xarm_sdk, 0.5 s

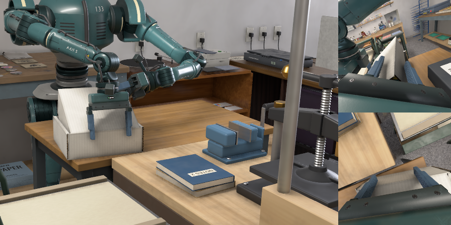R 651 -82 73, 22 0 -98, -5 -100 -1, 100. L 483 -30 153, 5 -98 -19, -85 5 -53, 56. Base. Camera 2058 -593 561, -86 43 -27, 44 90 4
right.set_servo_cartesian([651.4, -82.3, 73.2, -179.7, -12.7, -2.7])
right.set_gripper_position(770)
left.set_servo_cartesian([482.6, -30.1, 152.8, -109.3, -55.8, -160.7])
left.set_gripper_position(430)
base.move(0.0, 0.0, 0.0)

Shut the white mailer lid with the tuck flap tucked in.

right.set_servo_cartesian([651.1, -82.2, 72.3, -179.7, -12.6, -2.6])
left.set_servo_cartesian([479.0, -30.4, 140.9, -106.8, -52.1, -162.7])
left.set_gripper_position(429)
